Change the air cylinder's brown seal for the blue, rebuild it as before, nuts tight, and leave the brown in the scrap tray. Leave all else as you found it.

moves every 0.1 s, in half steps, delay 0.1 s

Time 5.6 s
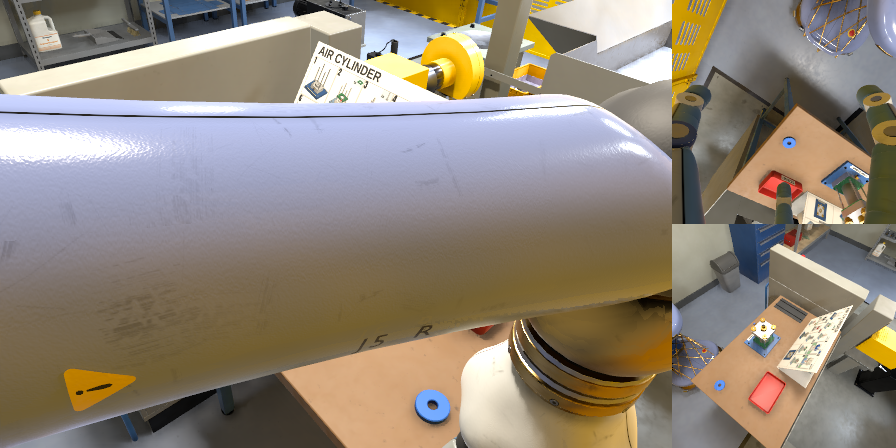C539 R531588282500600500427500568142t500418647i571541647m429541647e455524253

hold
B502502500
B507507500
B514513500
B521519500
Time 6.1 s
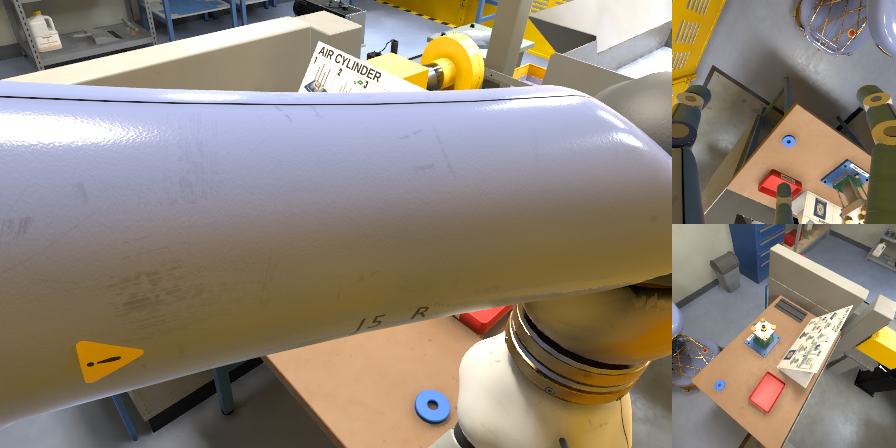C539 R531588286500600500427500568142t500418647i571541647m429541647e455524257

B527525499
B532530499
B537534500
B541538500
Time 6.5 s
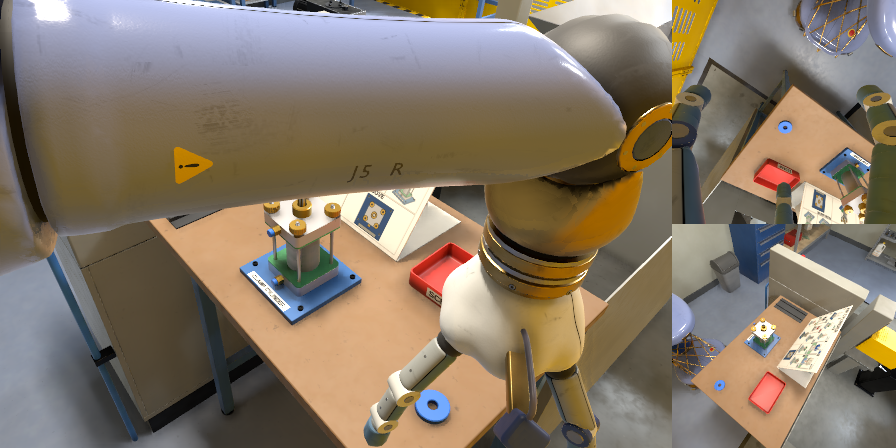C539 R531588304500600500427500568142t500418647i571541647m429541647e455524276

B543540499
B545542499
B545542500
B544541500
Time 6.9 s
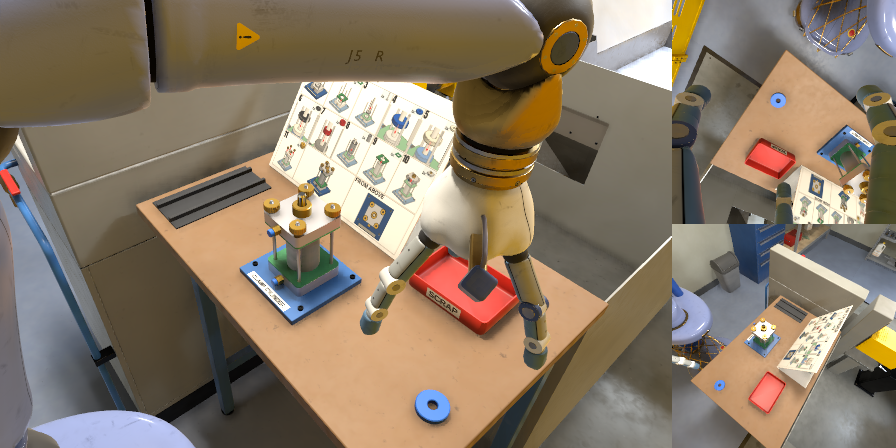C539 R531588331500600500427500568142t500418647i571541647m429541647e455524302

B542539499
B539536499
B534532500
B529527500
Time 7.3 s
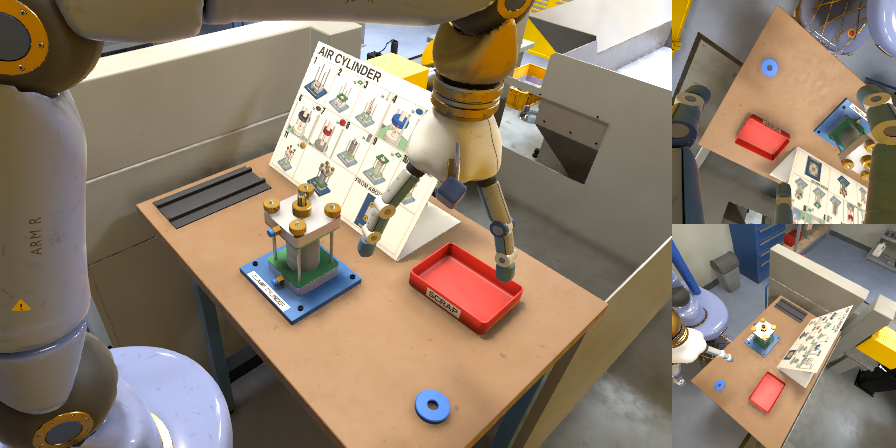C539 R531588355500600500427500568142t500418647i571541647m429541647e455524326

B523521499
B517515499
B510509500
hold
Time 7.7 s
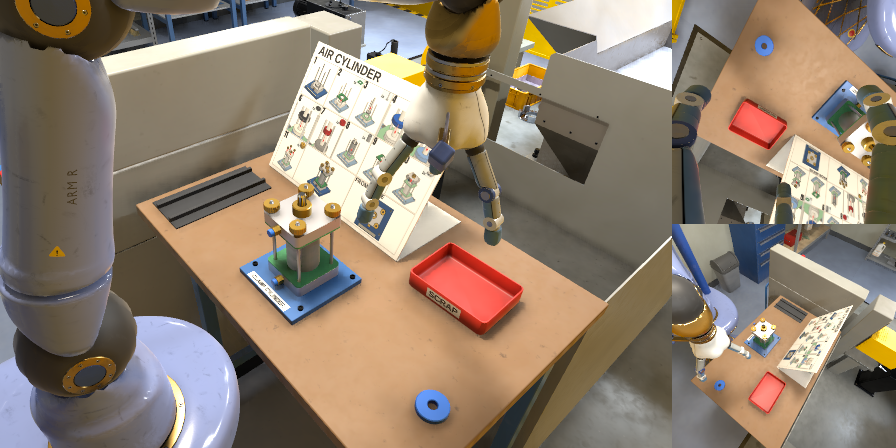C539 R531588365500600500427500568142t500418647i571541647m429541647e455524336

hold
hold
hold
hold
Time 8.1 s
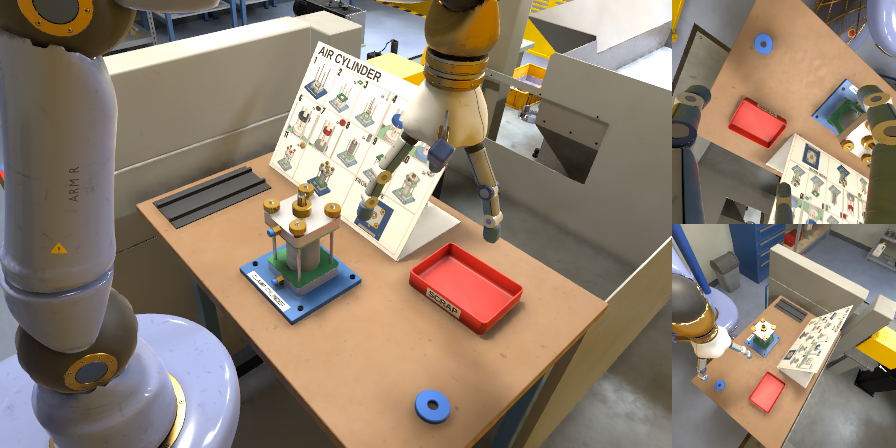C539 R531588365500600500427500568142t500418647i571541647m429541647e455524336

hold
hold
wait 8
R493502509500496500500t500504500i496498500m504498500
R486504519500492500500t500510500i492495500m508495500
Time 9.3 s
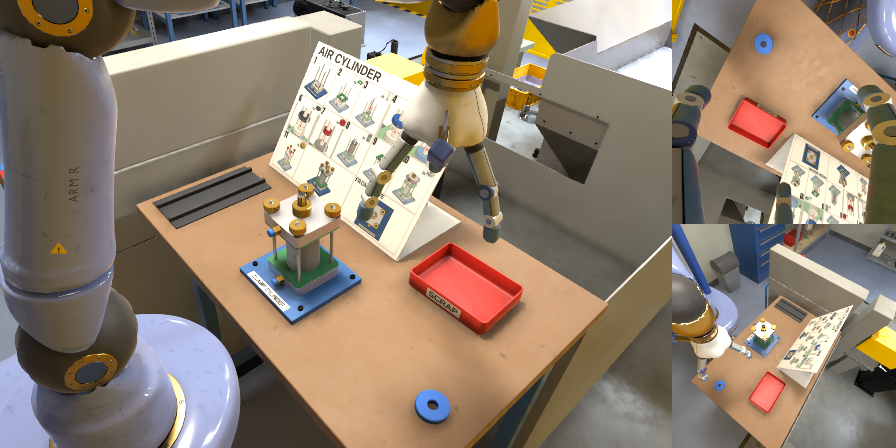C539 R531588365500600500426500568142t500419647i570540647m430540647e455524336

R481506526500488500500t500512500i490494500m510494500
R477508530500486500500t500510500i491495500m509495500
R474508535500484500500t500507500i491495500m509495500
R469508541500482500500t500505500i491495500m509495500
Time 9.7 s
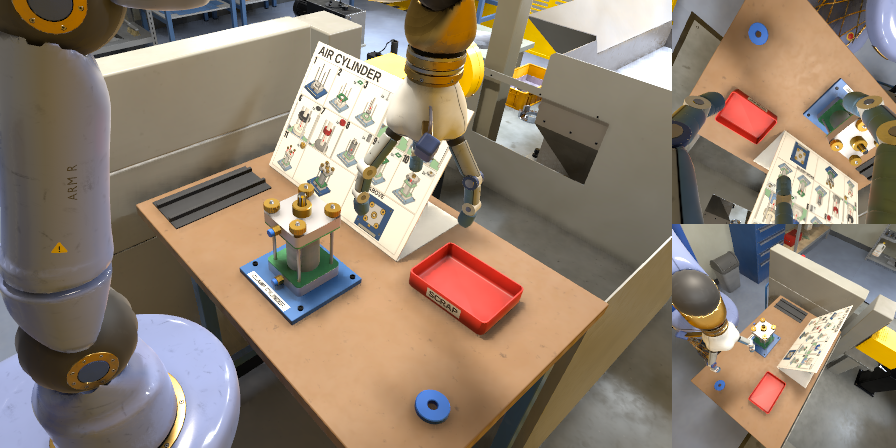C539 R526590372500600500420500560117t500433647i558533647m442533647e453524336

R465506547500480500500t500505500i491495500m509495500
R463506548500478500500t500506500i491495500m509495500
R460508550500478500500t500507500i491495500m509495500
R460510552502478500500t500508500i491495500m509495500
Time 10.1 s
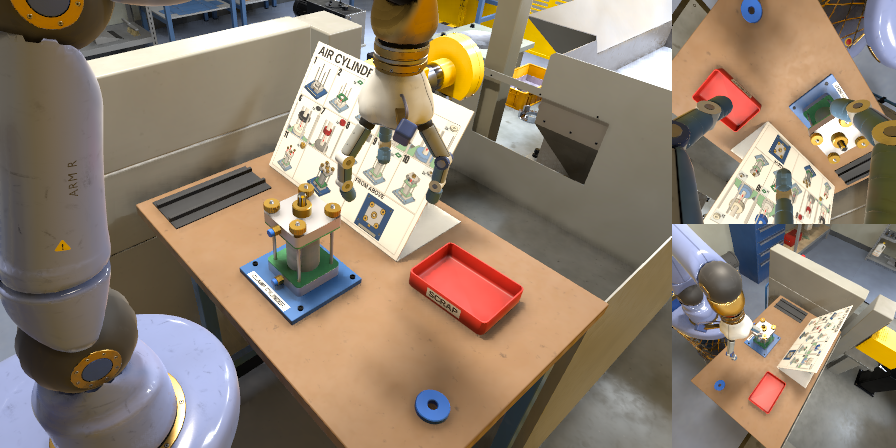C539 R518592383501600499411501546096t500440647i547527647m453527647e451524337

R462510552502476502500t500508500i490494500m510494500
R464512551500476502500t500508500i490494500m510494500
R469520547500478500500t500508500i489494500m511494500
R469526545502478500500t500508500i489494500m511494500
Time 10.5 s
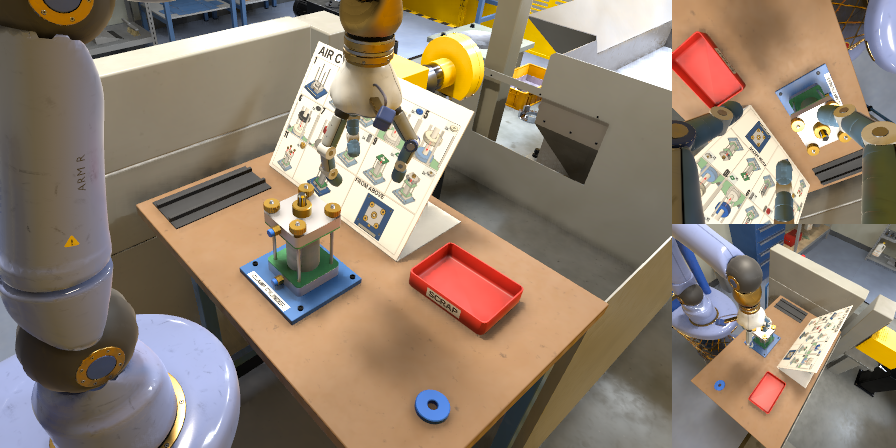C539 R510595394500600499404501529071t500450647i535520647m465520647e451524339

R472530539502480500500t500511500i495497500m505497500
R474534533500482500500t500512499i495497499m505497499
R481536524500484500500t500513499i496498499m504498499
R488536519502484500500t500504499i493496498m507496498
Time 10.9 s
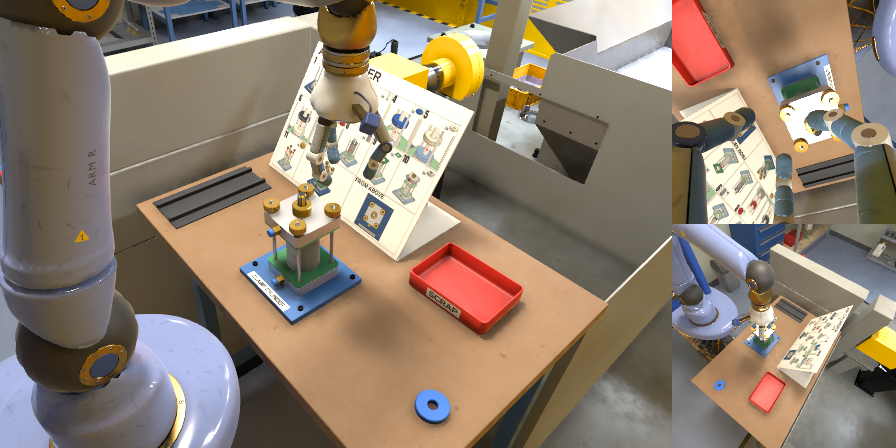C539 R505602402500600499401500515050t500464646i528516646m472516646e452525342

R491532513502486500500t500515495i477487490m523487490
R491524511500490500500t500503500i500500501m500500501
R495512506t500510498i491495497m509495497
Rt500496503i511506505m489506505
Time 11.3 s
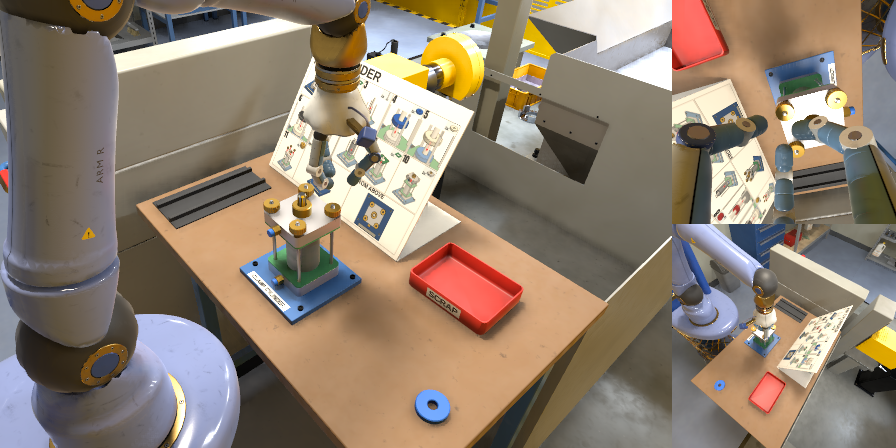C539 R503608404500600499400500508029t500473645i518510644m482510644e453525344

hold
Ri509505503m491505503
hold
R500504500t500497500i504503500m496503500
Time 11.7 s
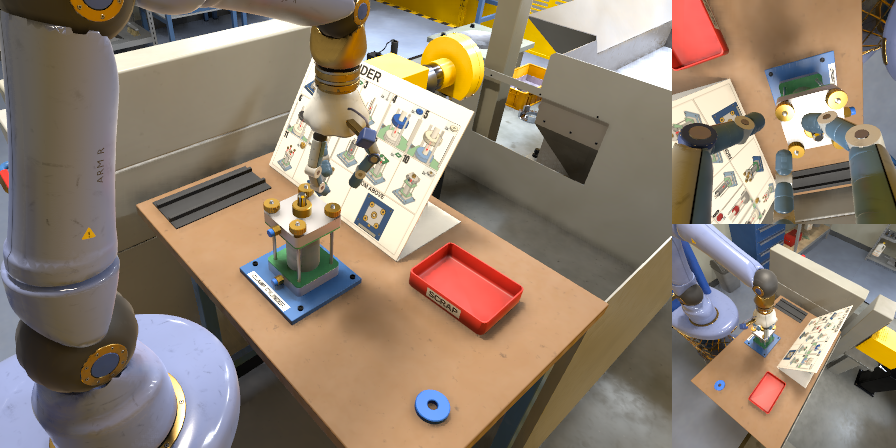C539 R503608404500600500400500508043t500470647i525514647m475514647e452525344

R500510500t500497500
R500512502
R498512500
R498512500i501500500m499500500
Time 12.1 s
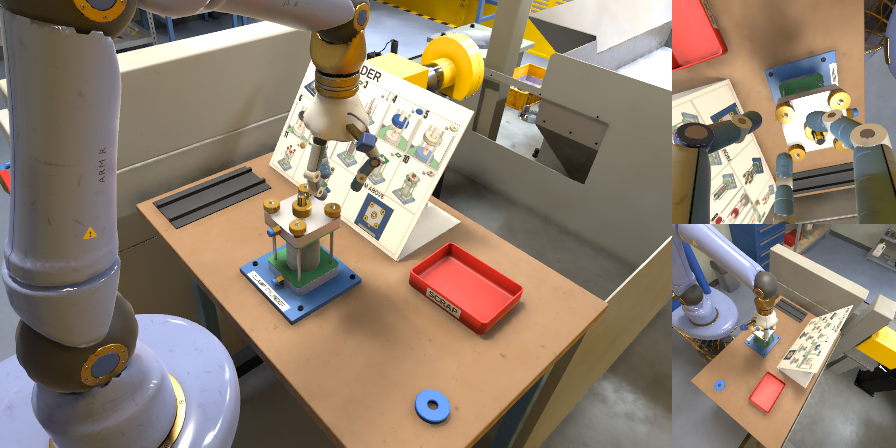C539 R503610404500600500400500508049t500467647i528517647m472517647e453525344

R498510500
R498510500
R498510498
R498510500
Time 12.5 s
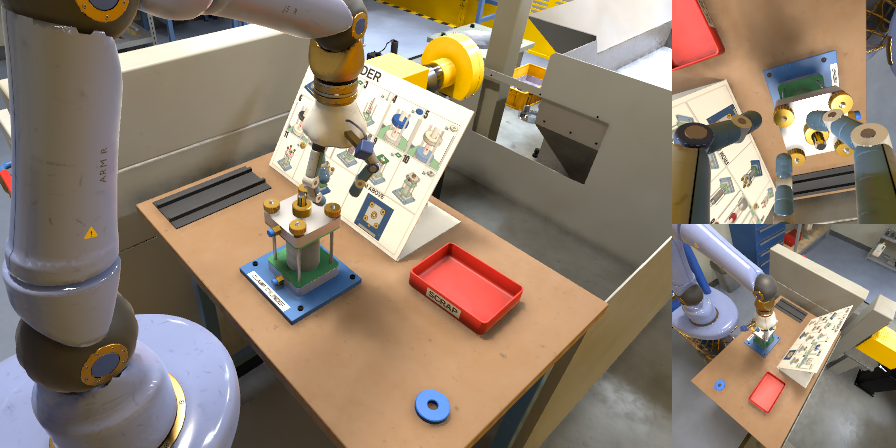C539 R503613404500600500400500508050t500467647i529517647m471517647e453525345

R498510500
R498510500
R498510500
R500510500
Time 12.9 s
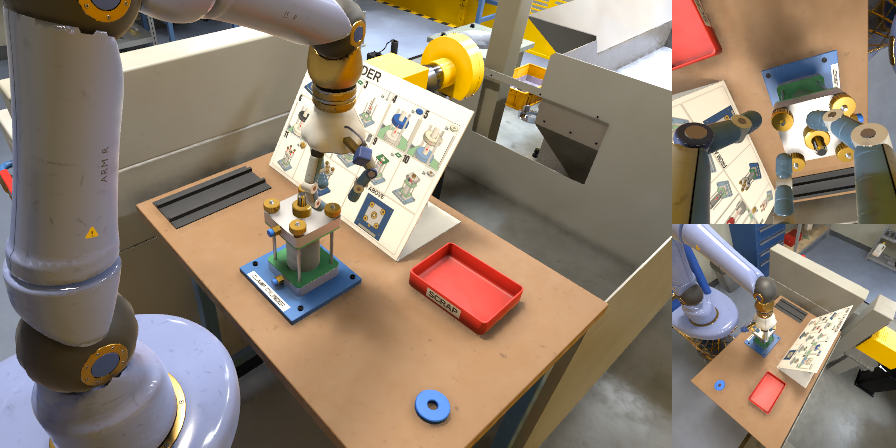C539 R502615404500600500400500508050t500467647i529517647m471517647e453525345

R500510500
R500510502
R500510502
R500510500
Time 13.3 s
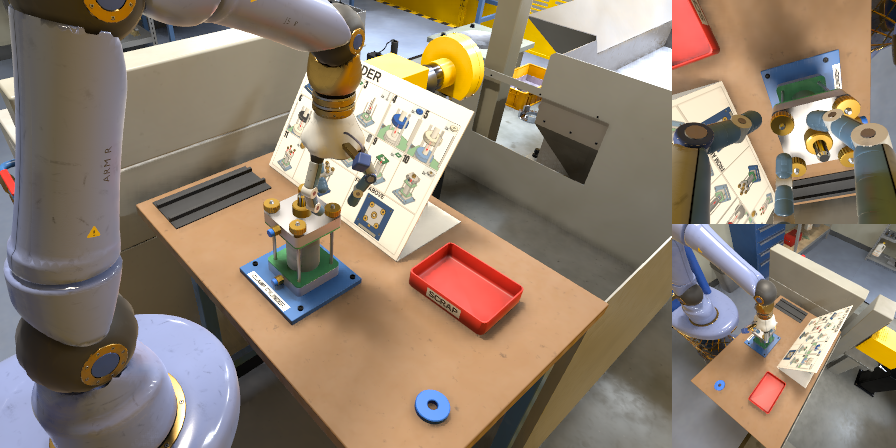C539 R502618404500600500400500508050t500467647i529517647m471517647e454526346

R500510500
R500510500
R500512500
R500510502
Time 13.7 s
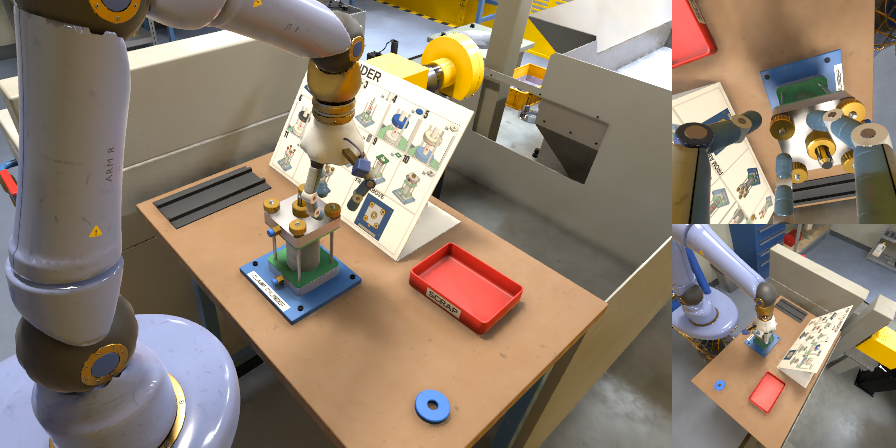C539 R502620404500600500400500508050t500467647i529517647m471517647e455526346

R502510502
hold
hold
R500500500
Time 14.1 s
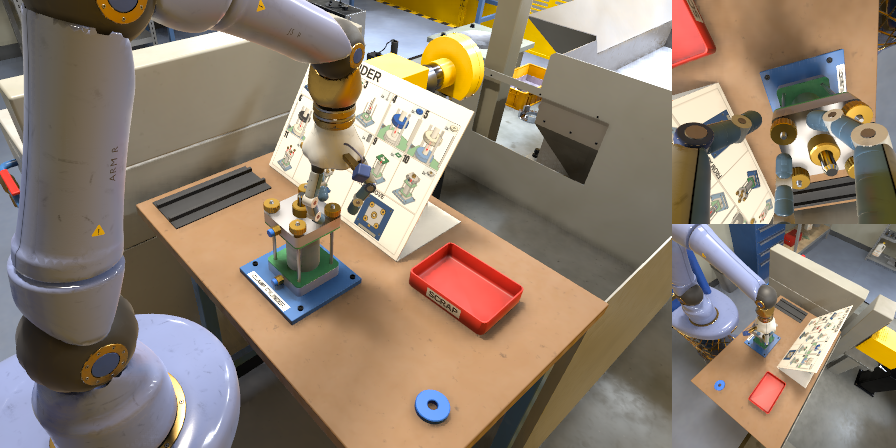C539 R502621405500600500400500508050t500467647i529517647m471517647e455526347

hold
Rt500501500i499499500m501499500
Rt500506500i495497500m505497500
hold
Rt500506500i495497500m505497500
Rt500506500i495497500m505497500
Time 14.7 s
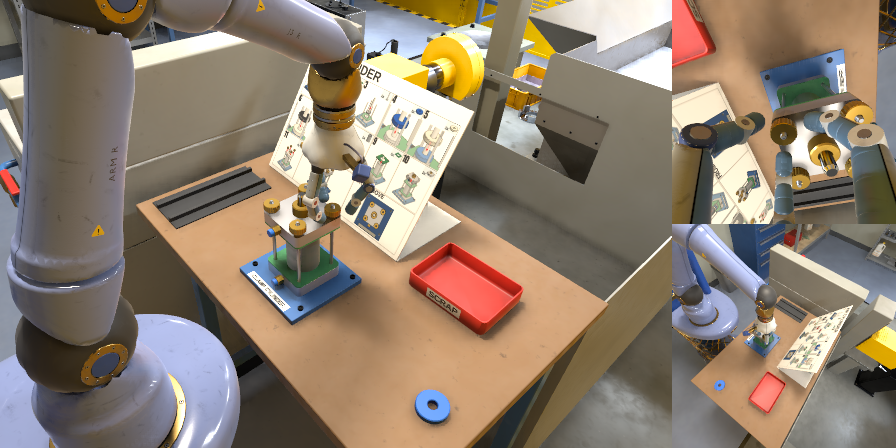C539 R503622405500600500400500508040t500472647i525514647m475514647e455526347

Rt500505500i495497500m505497500
Rt500506500i495497500m505497500
Rt500505500i495497500m505497500
Rt500503500i495497500m505497500
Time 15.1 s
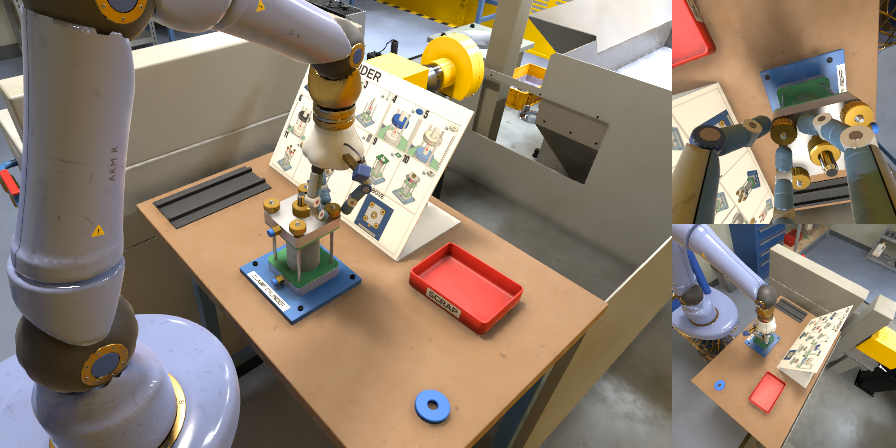C539 R503622405500600500400500508027t500479647i519511647m481511647e455526347

Rt500500499i499500500m505497500
Rm505497499
Rt500502499i497498499m501499499
Rt500506498i493496497m505497497
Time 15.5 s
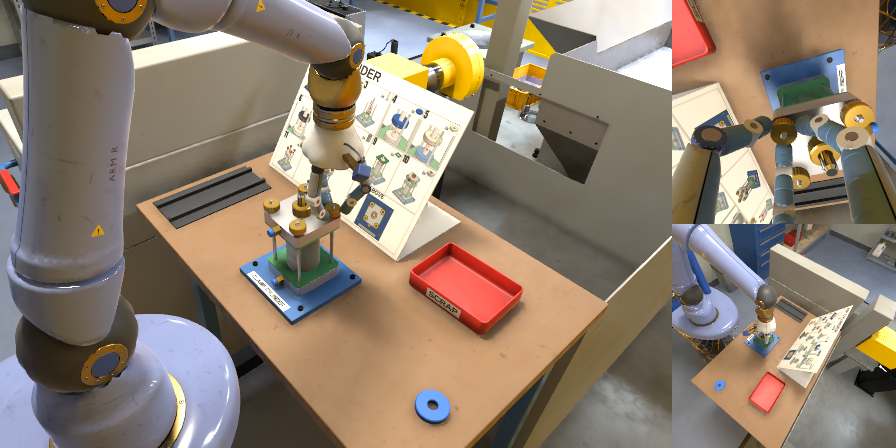C539 R503622405500600500400500508021t500480647i517510647m486508646e455526347

Rt500509497i489494495m508495495
hold
Rm508496496
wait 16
R500498500500496500500
R500498500500486500500
R500498500500476500500
